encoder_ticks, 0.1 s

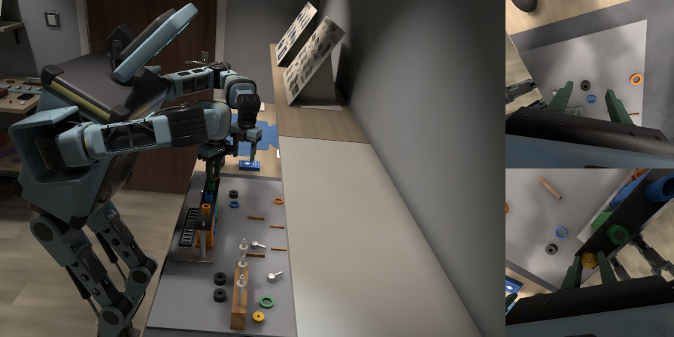R joints 131 -4 -105 98 -75 73 123, 363 98 155, 0 0 -100, -42 -91 0, 29. L joints 123 60 -99 120 94 -86 -45, 430 273 161, 0 0 -100, 97 -26 0, 60. Torso joints 429. Base. Camera 692 -1065 831, -15 87 -47, 97 21 8
3541,1999,856,3166,1195,2873,3444,29,3452,2725,918,3410,3112,1065,1533,60,429,0,0,2048

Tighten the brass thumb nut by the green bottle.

3541,1999,856,3166,1196,2873,3449,43,3452,2725,918,3410,3112,1065,1533,60,429,0,0,2048
